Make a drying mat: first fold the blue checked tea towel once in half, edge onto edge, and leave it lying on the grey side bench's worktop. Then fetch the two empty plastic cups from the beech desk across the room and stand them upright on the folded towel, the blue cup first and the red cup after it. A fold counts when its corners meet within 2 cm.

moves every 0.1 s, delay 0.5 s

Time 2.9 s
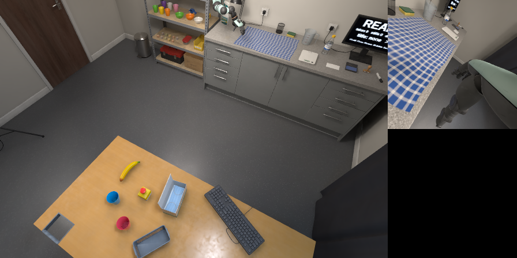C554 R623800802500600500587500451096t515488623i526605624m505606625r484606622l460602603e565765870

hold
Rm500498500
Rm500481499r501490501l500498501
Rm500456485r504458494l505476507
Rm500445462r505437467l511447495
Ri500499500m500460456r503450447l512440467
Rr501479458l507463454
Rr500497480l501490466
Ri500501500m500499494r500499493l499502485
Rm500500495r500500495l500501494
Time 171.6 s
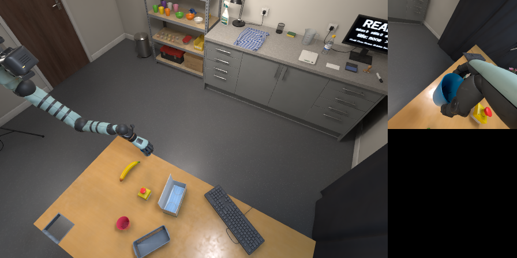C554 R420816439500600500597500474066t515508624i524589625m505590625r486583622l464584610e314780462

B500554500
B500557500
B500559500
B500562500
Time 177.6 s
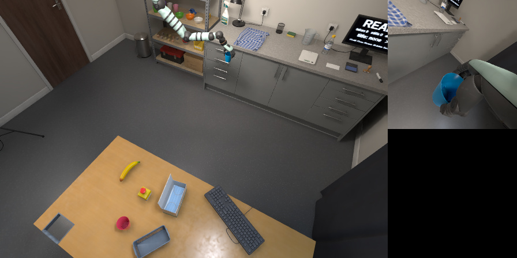C554 R592816718500600500596500473066t516508624i524589625m505590625r486583622l464584610e484780741

B509570499
B509569499
B509567500
B509565500
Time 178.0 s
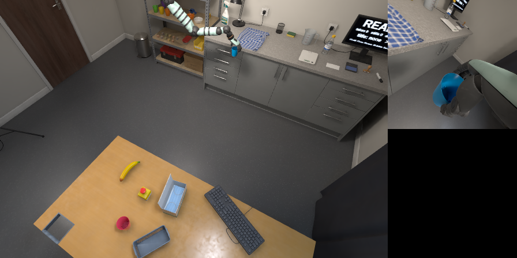C554 R611816743500600500596500473066t515508624i524589625m505590625r486583622l464584610e504780766

B509562499
B508559499
B507555500
B507551500
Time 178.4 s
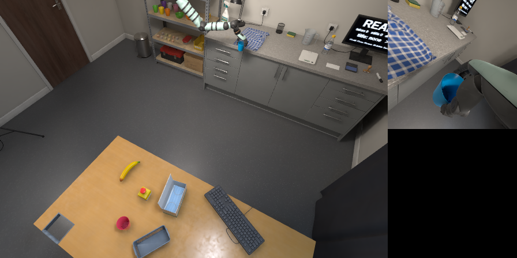C554 R631816768500600500596500473066t515508624i524589625m505590625r486583622l464584610e523780791

B507547500
B506542499
B505537499
B504532500
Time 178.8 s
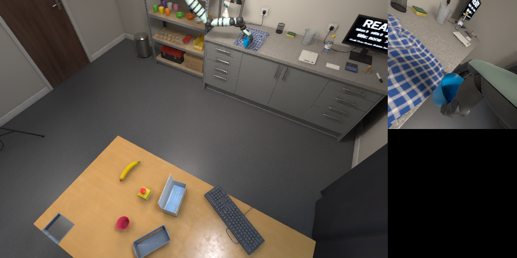C554 R648816789500600500596500472066t515508624i524589625m505590625r486583622l464584610e541780813

B503527500
B503522500
B502516500
B501509500
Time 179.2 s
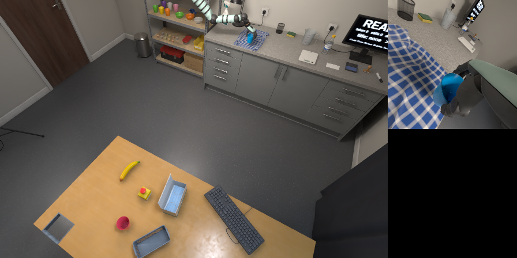C554 R660816805500600500596500472066t515508624i524589625m505590625r486583622l464584610e554780830

B501504500
hold
hold
hold
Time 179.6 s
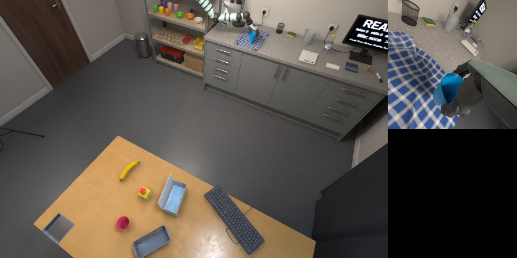C554 R667816814500600500596500472066t515508624i524589625m505590625r486583622l464584610e562780839

hold
R498501509500499500500
R496503520500497500500
R493505533500494500500
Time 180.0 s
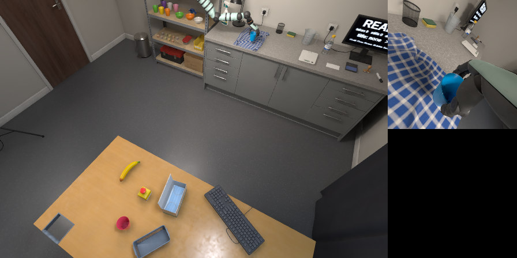C554 R668816815500600500596500472066t515508624i524589625m505590625r486583622l464584610e563780841

R491505541500493500500
R489506548500493500500
R489507549500493500500
R491510541500493500500
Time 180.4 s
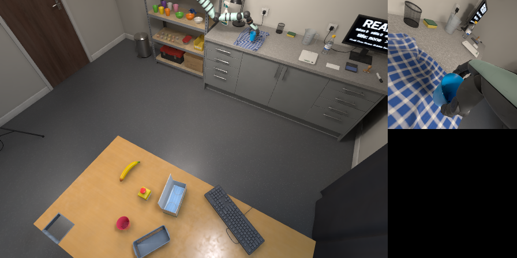C554 R668816818500600500596500473066t515508624i524589625m505590625r486583622l464584610e563781842

R494513530500495500500
R497515516
R499516506
R500514500
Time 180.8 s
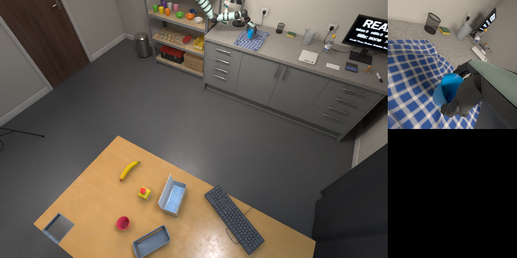C554 R663818836500600500599500484066t515508624i524589625m505590625r486583622l464584610e558786849

R500511500
R500507500
R500502500500499500500
hold
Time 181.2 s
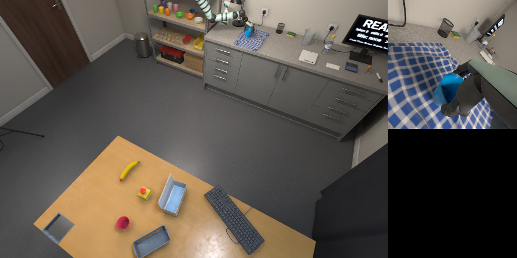C554 R661825847500600500599500489066t515508624i524589625m505590625r486583622l464584610e553790855

hold
R500500500t501505500
Rt500502500i500499500m500499500
Rt500499500i500501500m500501500
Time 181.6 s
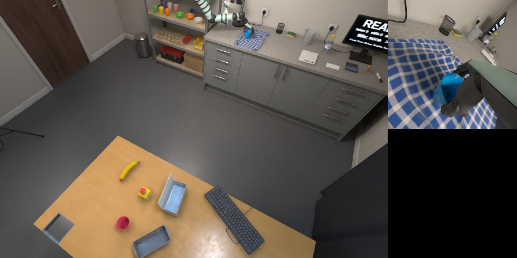C554 R661829847500600500599500490066t515508624i524589625m505590625r486583622l464584610e552791855

Rr500501500l500501500
Rt500499500i500501500m500501500r500502500l500502500
Rt500499500i500501500m500501500
Rt500497500i500503500m500503500r500504500l499503500
Rt500492500i501506500m500507500r499509500l499506499
Rt500489500i501509500m500509500r499513500l498509497
Rt500490500i501508500m500508500r499511500l498509496
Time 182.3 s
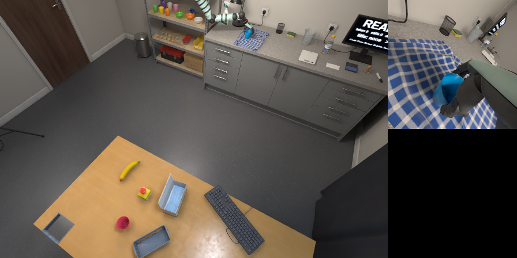C554 R661829847500600500600500490069t515507624i524590625m505591625r486584622l464584609e552791855

Ri500503500m500504500
Rm500501500
Rm500499500
hold
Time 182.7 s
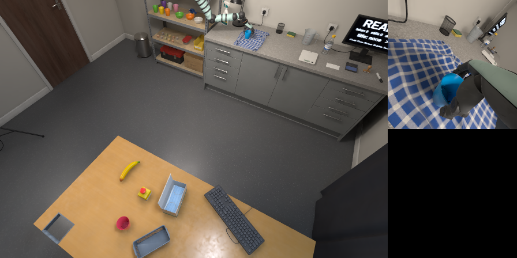C554 R661828847500600500600500490079t515501624i525595625m505596626r485591622l463590609e552791855

hold
R500490500t500499500i500502500m500501500r500502500l499505498
R500477499
R500464497500501499500t500496499i500504499m500504499r500505500l499506497
R496458493500502499500t501499500i500501500m500501500r500501500l500502499
R486469479499505495500t501496499i500503499m500504500r500504500l499503498
R477486463498507492500l499503498
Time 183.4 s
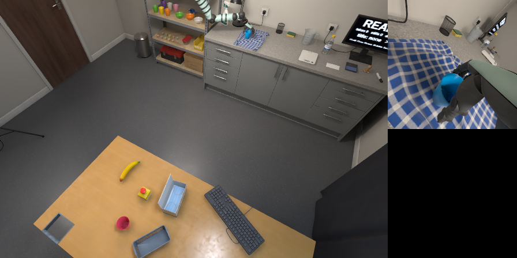C554 R661828847500600500600500490092t515493624i525599625m505601625r484600622l462594607e552791855

R471501457498508491500
R474505459498508490500i500501500
R479506469499507492500
R486505478499505495500
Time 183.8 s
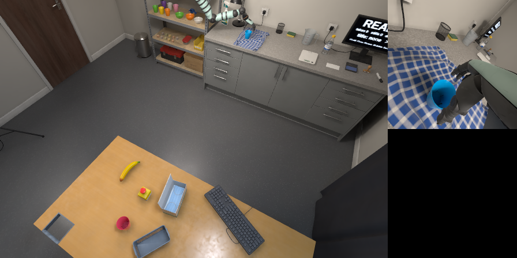C554 R660814846501600500599499489096t515490624i526603625m505603625r484604622l461599605e554789854

R494502488499502497500
hold
hold
hold
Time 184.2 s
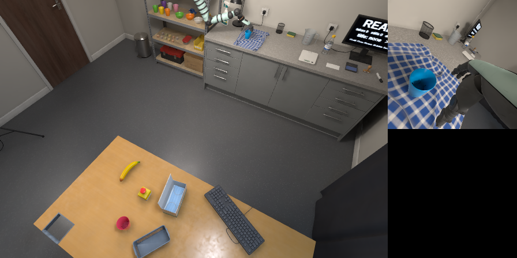C554 R650812829515599496596484478096t515488623i526605624m505606625r484606622l461599605e541797851

B500498500
B499495500
B498489500
B498483500
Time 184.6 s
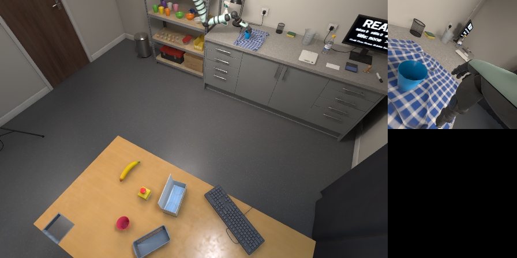C554 R646813823520598495594479474096t515488623i526605624m505606625r484606622l461599605e536799850

B497477501
B496472501
B495467500
B495462500
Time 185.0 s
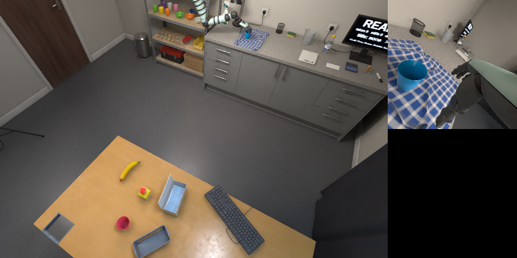C554 R646813822520598495594479474096t515488623i526605624m505606625r484606622l461599605e535799849

B494457501
B493453501
B493449501
B493444501
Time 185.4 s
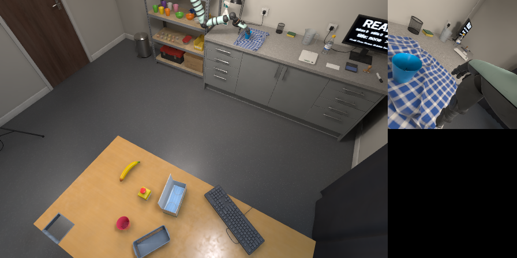C554 R640813815520598495594479474096t515488623i526605624m505606625r484606622l461599605e529799842

B492441501
B491438501
B491436501
B491433501
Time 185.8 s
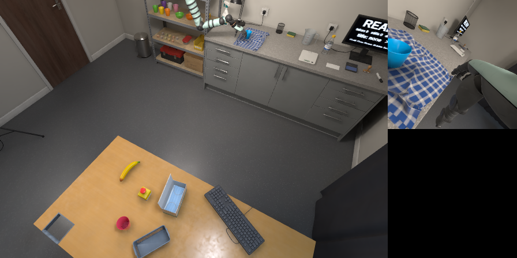C554 R628813800520598495594479474096t515488623i526605624m505606625r484606622l461599605e517799827

B490431501
B490430501
B490430501
B490428502
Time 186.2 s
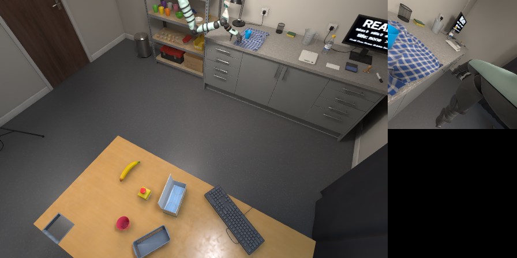C554 R612813780520598495594479474096t515488623i526605624m505606625r484606622l461599605e501799806

B490428502
B490429501
B490430501
B491431501
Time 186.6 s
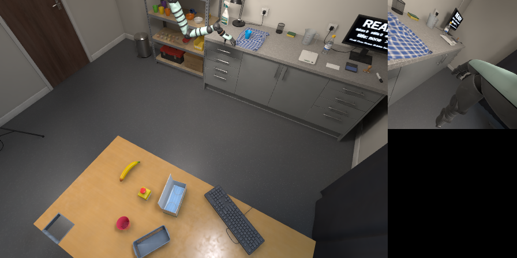C554 R593813756520598495594479475096t515488623i526605624m505606625r484606622l461599605e482799782

B491433501
B491435501
B491438501
B492441501
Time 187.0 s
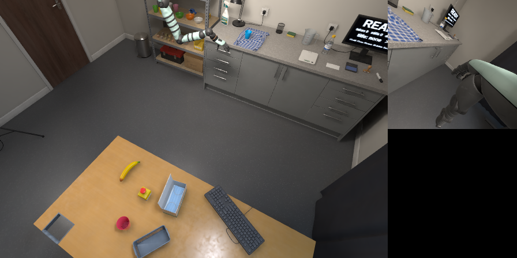C554 R573813732520598495595479475096t515488623i526605624m505606625r484606622l461599605e462799757

B492444501
B493448501
B493452501
B494457501
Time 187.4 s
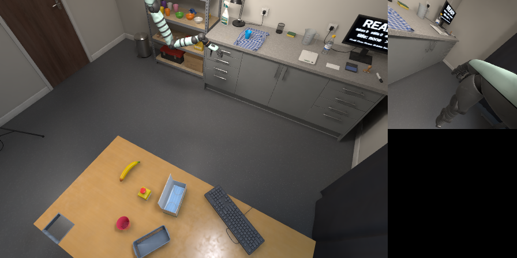C554 R555813708520598495595479475096t515488623i526605624m505606625r484606622l461599605e444799733

B495461501
B495466500
B496472500
B497478500
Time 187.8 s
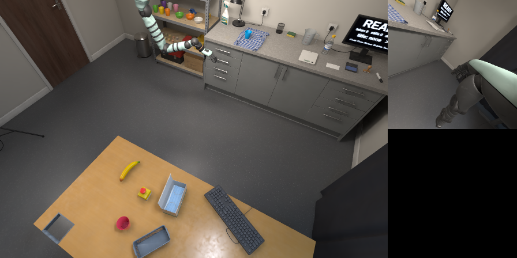C554 R540813688520598495595479476096t515488623i526605624m505606625r484606622l461599605e429799713

B498483501
B498488500
B499493500
hold
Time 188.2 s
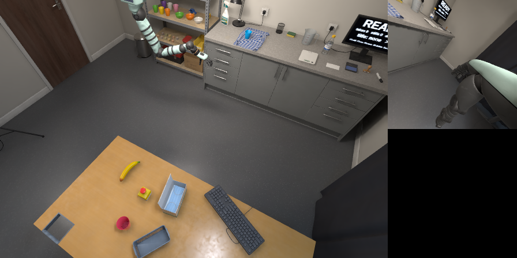C554 R529813674520598495595479476096t515488623i526605624m505606625r484606622l461599605e418799699

B500496500
B500491500
B500486500
B500482500
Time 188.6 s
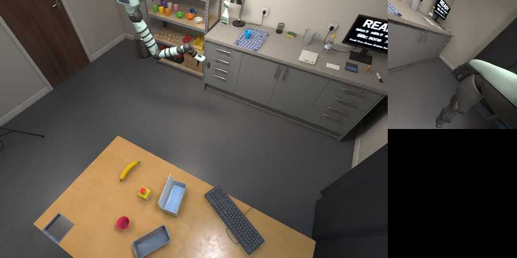C554 R524813668520598495595479476096t515488623i526605624m505606625r484606622l461599605e413799693

B500477500
B500472500
B500468500
B500465500
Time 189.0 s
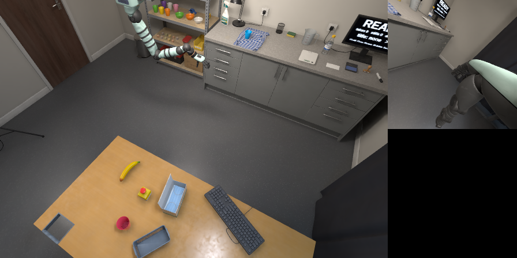C554 R523813666520598495595479476096t515488623i526605624m505606625r484606622l461599605e412799691

B500461500
B500457500
B500453500
B500449500
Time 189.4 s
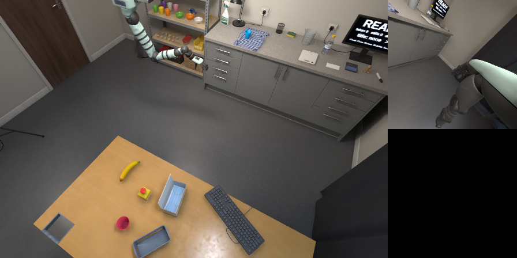C554 R518813658520598495595479476096t515488623i526605624m505606625r484606622l461599605e407799682

B500446500
B500444500
B500441500
B500438499
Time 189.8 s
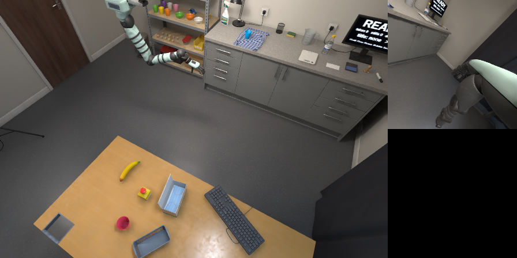C554 R510813643520598495595479476096t515488623i526605624m505606625r484606622l461599605e399799667

B500435499
B500433500
B500431500
B500430500
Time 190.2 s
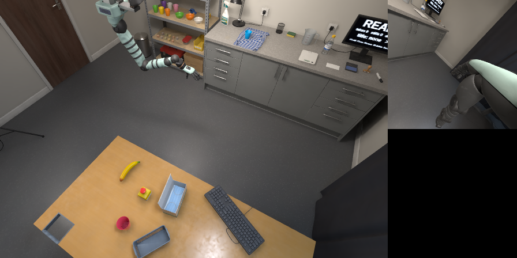C554 R498813622520598495595479476096t515488623i526605624m505606625r484606622l461599605e387799647

B500429500
B500428500
B500427500
B500426500
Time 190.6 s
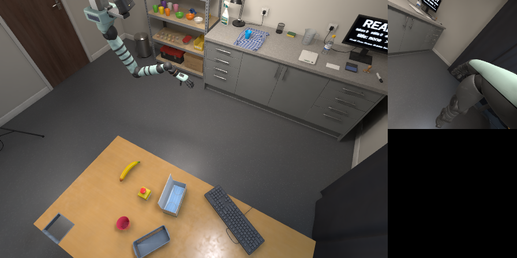C554 R484813597520598495595479476096t515488623i526605624m505606625r484606622l461599605e373799622

B500426500
B500426500
B500427500
B500428500
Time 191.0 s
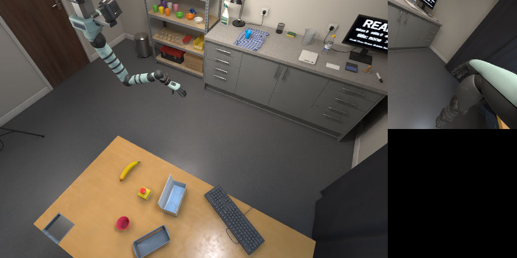C554 R469813569520598495595479476096t515488623i526605624m505606625r484606622l461599605e358799594

B500428499
B500430499
B500431500
B500433500
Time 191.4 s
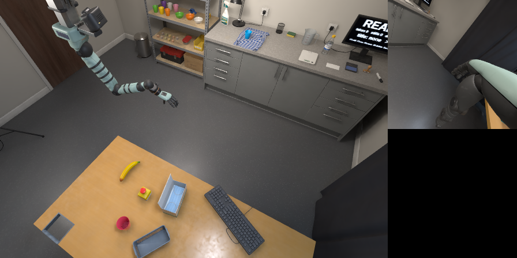C554 R453813541520598495595479476096t515488623i526605624m505606625r484606622l461599605e342799565

B500435500
B500438500
B500441500
B500443500
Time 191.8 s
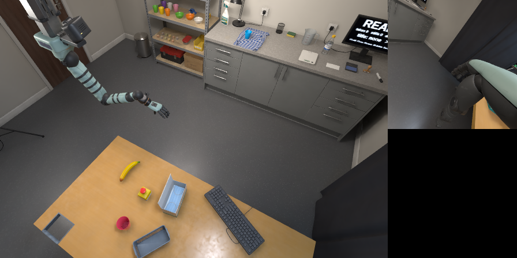C554 R437813513520598495595479476096t515488623i526605624m505606625r484606622l461599605e326799537

B500446500
B500450500
B500453500
B500457500
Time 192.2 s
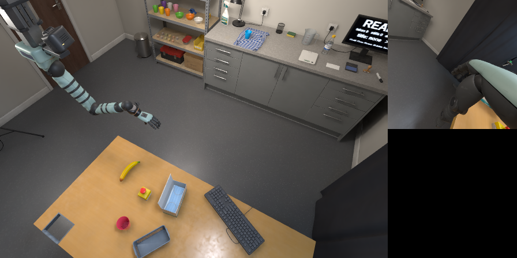C554 R423813487520598495595479476096t515488623i526605624m505606625r484606622l461599605e312799512

B500461500
B500465500
B500468500
B500473500
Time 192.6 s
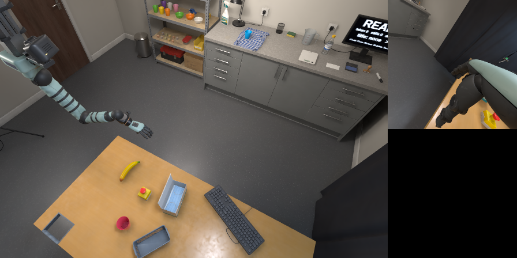C554 R411813466520598495595479476096t515488623i526605624m505606625r484606622l461599605e300799491

B500477500
B500482500
B500486500
B500491500
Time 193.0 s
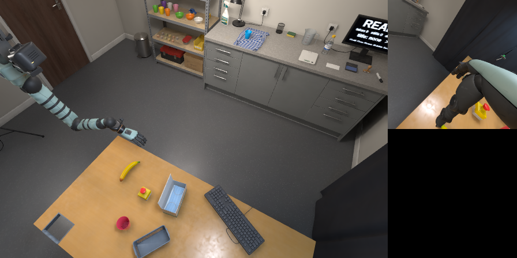C554 R402813451520598495595479476096t515488623i526605624m505606625r484606622l461599605e291799476

B500496500
B500497500
B503492500
B506484499
